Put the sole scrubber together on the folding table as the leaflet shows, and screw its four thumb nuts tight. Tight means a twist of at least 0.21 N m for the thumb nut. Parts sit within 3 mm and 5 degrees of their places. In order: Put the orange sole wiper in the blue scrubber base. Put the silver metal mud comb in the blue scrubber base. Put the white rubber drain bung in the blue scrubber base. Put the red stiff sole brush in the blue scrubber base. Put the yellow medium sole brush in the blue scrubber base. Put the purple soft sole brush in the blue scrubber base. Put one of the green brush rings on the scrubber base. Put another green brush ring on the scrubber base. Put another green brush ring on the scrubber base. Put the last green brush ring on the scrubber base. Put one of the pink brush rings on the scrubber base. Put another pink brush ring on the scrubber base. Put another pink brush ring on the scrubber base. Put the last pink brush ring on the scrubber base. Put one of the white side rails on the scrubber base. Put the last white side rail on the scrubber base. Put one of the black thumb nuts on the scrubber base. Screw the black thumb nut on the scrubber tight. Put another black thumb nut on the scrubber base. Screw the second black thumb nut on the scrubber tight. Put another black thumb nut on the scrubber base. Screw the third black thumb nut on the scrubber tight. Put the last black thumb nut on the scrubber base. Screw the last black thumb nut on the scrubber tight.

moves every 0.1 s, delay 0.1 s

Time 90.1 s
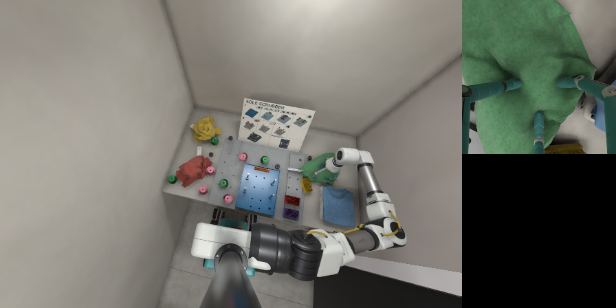C566 R642778339500600500480500402060t500464700i532518700m469518700e639683251

Rt500506500i495498500m505497500
Rt500505500i495497500m505497500
Rt500505500m505497500
Rt500505500i496497500m505497500
Rt500505500i496497500m505496500
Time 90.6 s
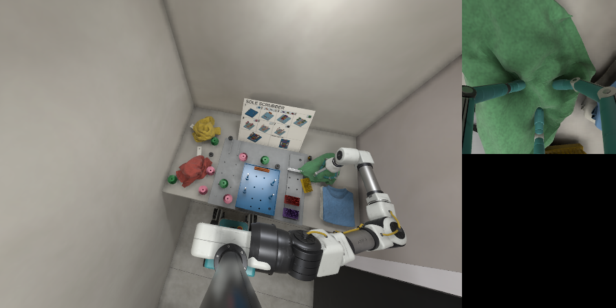C566 R642778339500600500480500402046t500470700i526515700m475515700e638683251

Rt500505500i495497500m505496499
Rt500505500i495497500m506496499
Rt500505500i495498500m506497499
Rt500505500i495497500m505497500
Rt500505500i495497500m505497500
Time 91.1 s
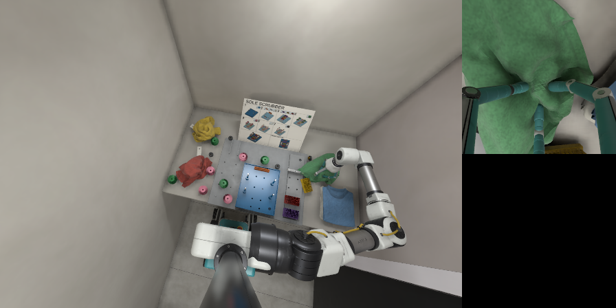C566 R642778339500600500480500402033t500476700i520511700m481511700e638683251

Rt500505500i495497500m505497500
Rt500505500i495497500m505497500
Rt500505500i494497500m506496500
Rt500506500i494497499m506496499
Rt500506500i494496499m507496499
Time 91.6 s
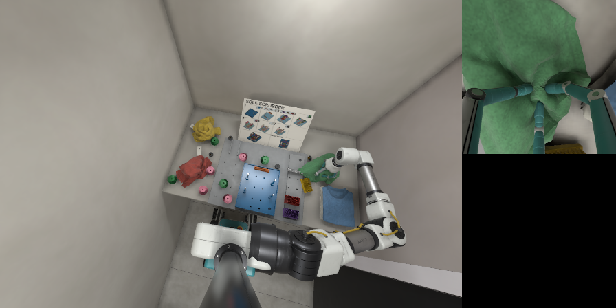C566 R642779338500600499480499402020t500483700i514508700m486508701e638683252

Rt500506500i494496499m507496499
Rt500506499
Rt500507499i494497499m507496499
Rt500507499i493496499m503498498
Ri497499499
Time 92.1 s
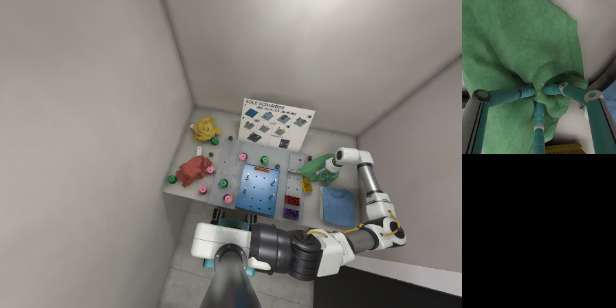C566 R642778338500600499480499402013t500489700i512507701m488507701e638683252

Rt500508497i488493495m513492495
Rt500515493i479487490m523486490
Rt500521490i471482485m531482485
Rm529484486
Ri473483487
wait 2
R499496500
R500494502
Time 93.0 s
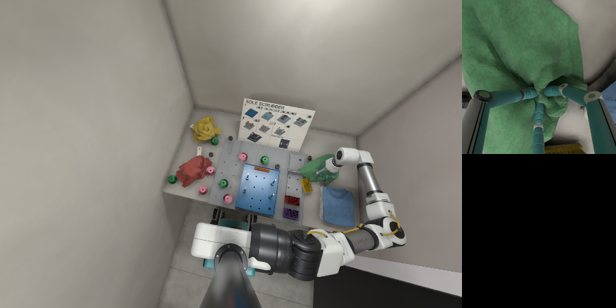C566 R642779338500600499480499402006t500493698i509507699m491504699e638683252

R500491504
R500491507
R500491509
R500492510
R501494511
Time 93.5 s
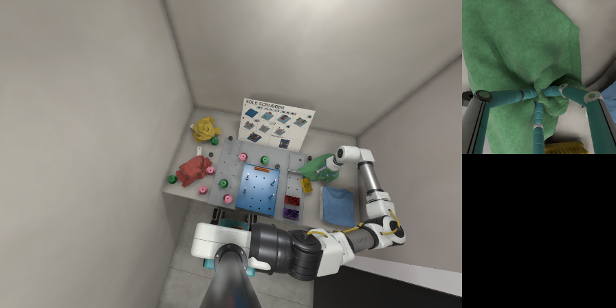C566 R642776340500600499480499402006t500493698i509507699m491504699e638683253

R502496510t500519492
R502497509500500500500
R501498507
R500498504
hold
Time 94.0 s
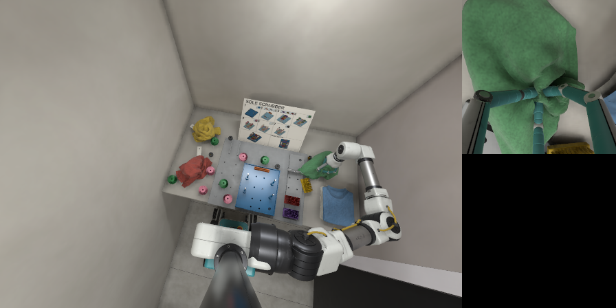C566 R643775345500600499480499402006t500493698i509507699m491504699e637684257

R500498500
hold
hold
hold
hold
hold
R500499499
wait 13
R500499499
R502499498
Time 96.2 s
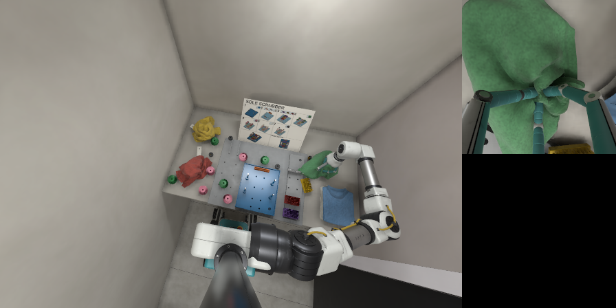C566 R643775345500600499480499402006t500493698i509507699m491504699e637684257

R504499497
R505498496
R505498495
R504499496
R503499497
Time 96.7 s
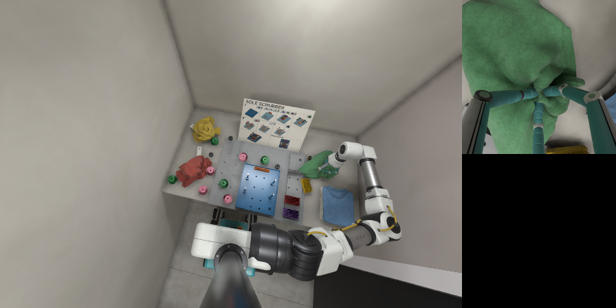C566 R645775344500600499480499402006t500493698i509507699m491504699e637684256

hold
hold
hold
hold
hold
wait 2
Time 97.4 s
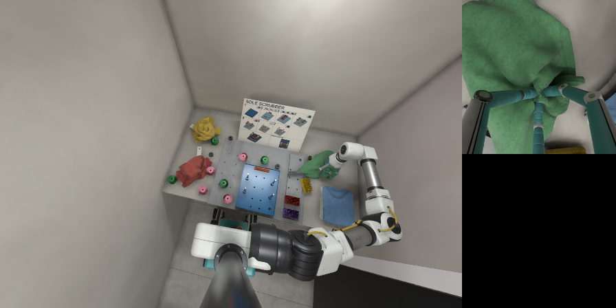C566 R646775343500600499480499402006t500493698i509507699m491504699e637684256

hold
hold
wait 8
R498499499t500518493i475484488m526486488
R497499500t500509496i485490493m516492493
Rt500494500i501499498m500501498
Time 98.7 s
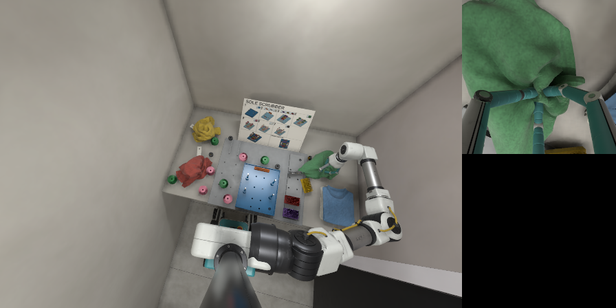C566 R646775343500600499480499402006t500493698i509507699m491504699e637684256

Rt500486501i509504500m491506500
Rt500485501i510505500m490508500
Rt500489501i510505501m490507501
Rt500497500i504502500m496503500
Rt500501500i501500500m500500501
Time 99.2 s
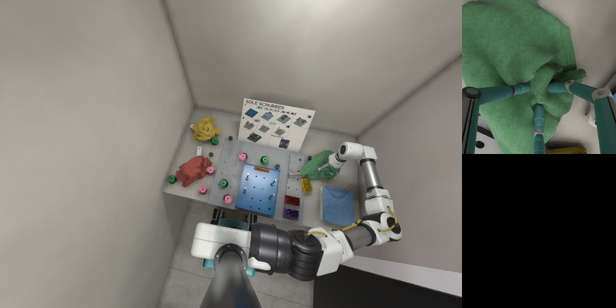C566 R645775344500600499480499402033t500477699i520511699m480512699e637684256

Rt500504499i494496498m506496498
Rt500511497i485491495m515491495
Rt500517495i477487492m522487492
Rt500511497i486492496m514492496
R499496499t500504500i495498500m505497500
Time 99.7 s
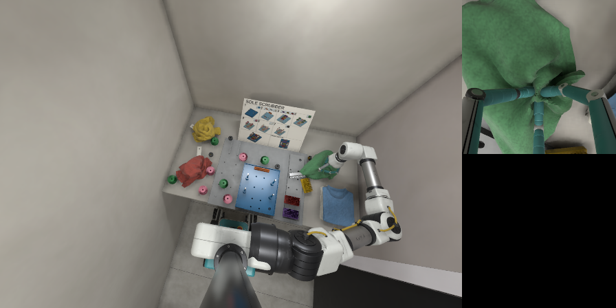C566 R645775344500600499480499402006t500488696i507504696m492504696e637684256

R498491499t500501501i498499501m502500501
R498483499t500500501i499500501m501500501
R498476500t500500501i499500501m500500501
R497470500500501500500i500500501m500501501
R495466499500503500500t500500501i500501501
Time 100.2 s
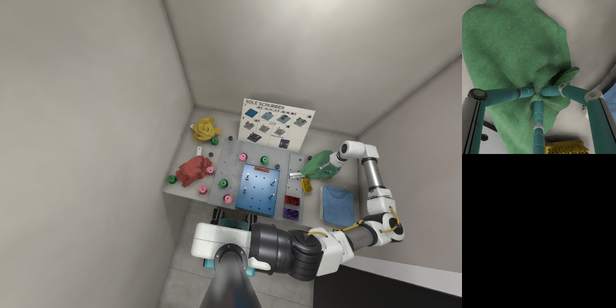C566 R645769344500600499480499402010t500487698i509505698m490505698e638681255

R489467498500507500500
R481472497500513500500
R475479496500517500500
R471484495500520500500m500499500
R470487494500521500500
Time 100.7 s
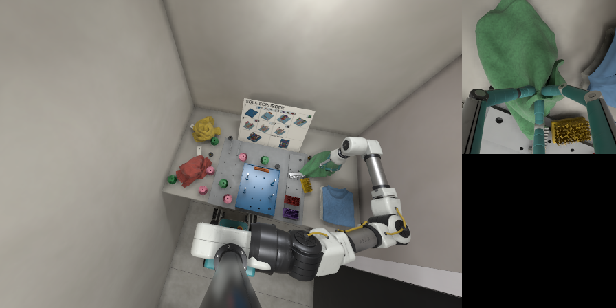C566 R638759343500600500464500407011t500487699i509506699m491506699e639678254

R470488493499521500500m499500500
R471488493499520500500
R474489494499518501500i501500500
R477490495500516501500
R480491496500514501500
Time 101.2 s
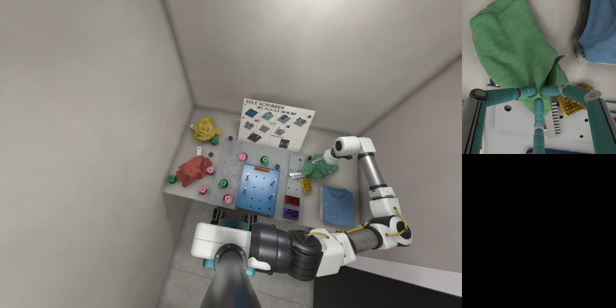C566 R627755340500600499440499420011t500487699i510506699m490506699e639678253

R483492497500512500500t500498501i503502501m497502501
R486493498500509500500t500492501i508505501m492505501
R490495498500506500500t500491500i508505500
hold
Rm498501500
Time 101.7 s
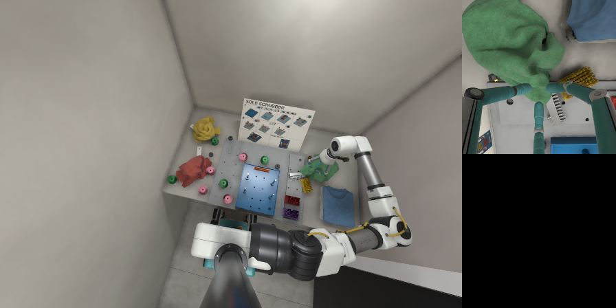C566 R622753339500600499431499428029t500478699i518510699m482510700e639678253

hold
hold
R499498500500497500500t500498500i503501500m498501500
R499498500500493500500t500492500i507504500m493504500
R500498501500488500500t500487500i512507500m488507500
R500498500500484500500t500486500i512507500m487507500
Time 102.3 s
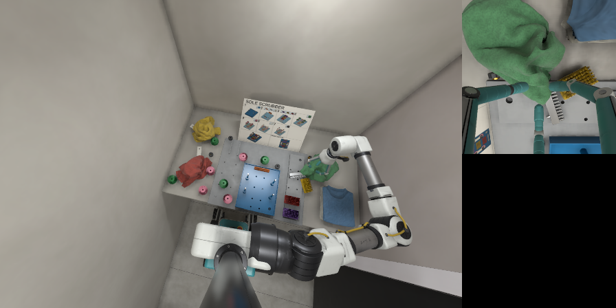C566 R623753340499600499435499424046t500470699i525514699m475514700e639678253

R501499500500480500500
R501499500500477499500
R501499499500476499500m499501500
R500498499501476500500
R500498499500476500500
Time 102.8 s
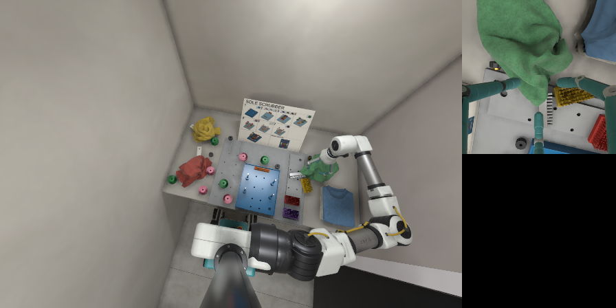C566 R624753340500600499461499408064t500461699i533519699m467519700e640677253

R500498499500475500500
R500498500500475500500
R500498500500475500500
R501498500501476500500
R501499500500476500500
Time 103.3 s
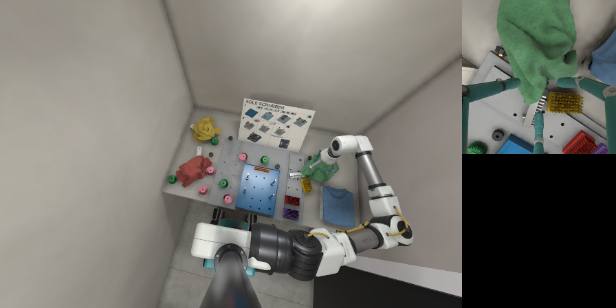C566 R624753341500600499494499400064t500461699i533519699m467519700e640677253

R501499500500476500500
R501499500500476500500
R501499500500476500500
R501499499500475500500
R500499499500475500500
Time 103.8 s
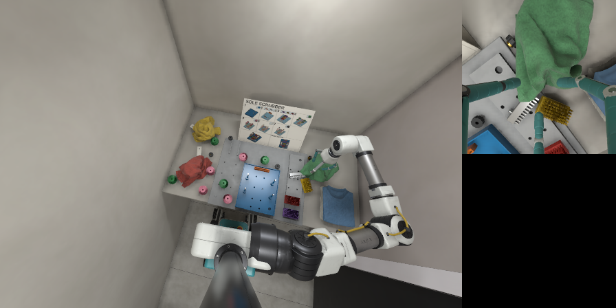C566 R625753341500600499525499403064t500461699i533519699m467519700e640676253

R500499499500475500500
R499500500501476500500
R500501500501476500500
R499502500500476500500
R499503499500476500500
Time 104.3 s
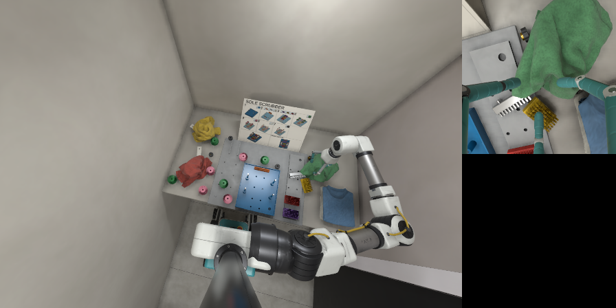C566 R625754342500600500559499419064t500461699i533519699m467519700e640676253

R498503499500475500500
R498503499500475500500
R498503498500475500500
R499503499500476500500
R499503499501476500500
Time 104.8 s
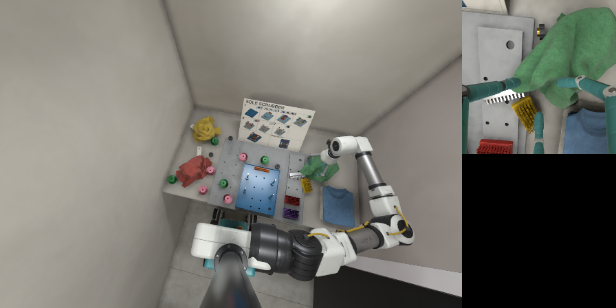C566 R624755342500600499581499442064t500461699i533519699m467519700e640676254

R499503499501476500500
R499503498500476500500
R499503498500475499500
R499502499500475499500
R499502499500476500500
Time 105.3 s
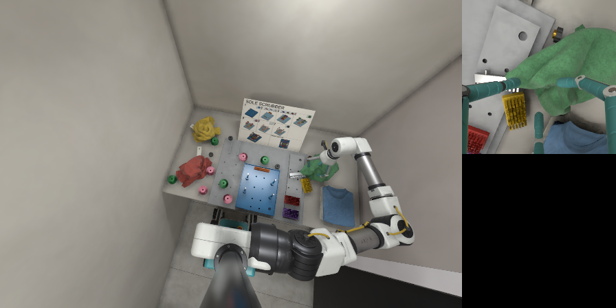C566 R624757342501600500596499472064t500461699i533519699m467519700e640676253

R499502499500478500500
R499502499500480500500
R498502499500483500500
R499501499500485500500
R499501499500489500500
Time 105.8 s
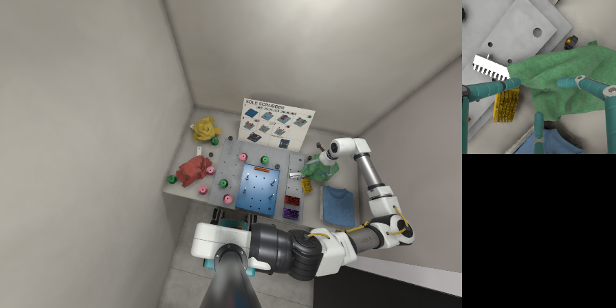C566 R624759342501600500600499501064t500461699i533519699m467519700e640676253

R499500500500492500500
R499500500500495500500
hold
R499499499
hold
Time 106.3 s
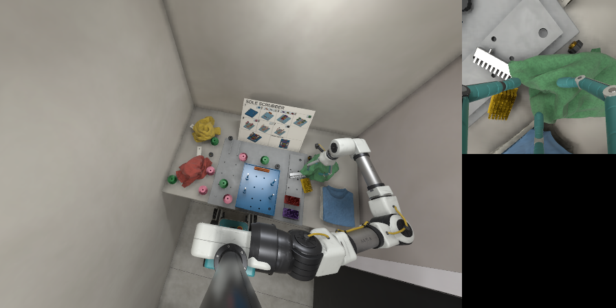C566 R624759342500600500599500511064t500461699i533519699m467519700e640676254

hold
Rt500486501
hold
Rt500486501
Rt500485500
Rt500485499
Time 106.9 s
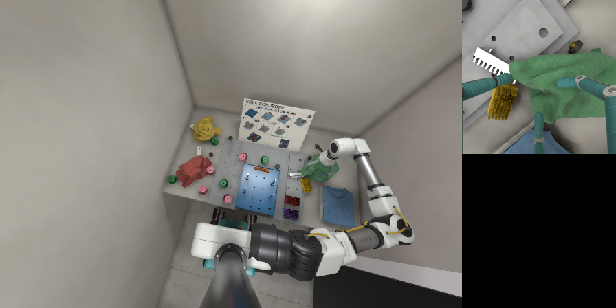C566 R624759342500600500599500511074t500446701i533519699m467519700e640676254

Rt500485499
Rt500485498
Rt500485498
Rt500485497
Rt500486497
